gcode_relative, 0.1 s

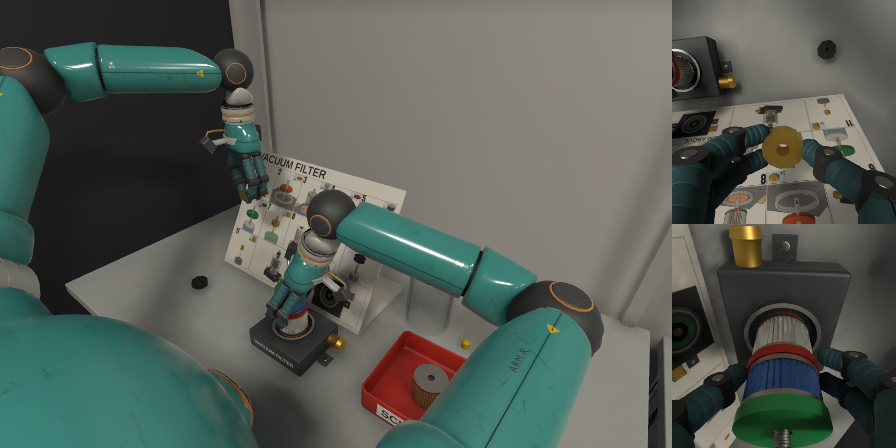R 411 62 96, 3 38 -92, -100 5 -2, 57, tips 0 -39 145, 12 35 147, -12 34 147. L 521 245 239, -1 0 -100, 29 96 0, 23, tips 0 21 145, 12 -20 146, -12 -19 146. Base. Camera 0 -261 563, 76 43 -50, 49 -87 0

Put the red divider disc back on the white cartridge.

T1 G91 G1 X-0.4 Y-2.2 Z4.8 A0.0 B0.0 C0.0 S88.3
T1 M100 (thumb) 0.0 -8.1 0.0
T1 M100 (index) 0.0 8.5 0.0
T1 M100 (middle) 0.0 8.4 0.0
T2 G91 G1 X0.0 Y0.0 Z0.0 A0.0 B0.0 C0.0 S8.3
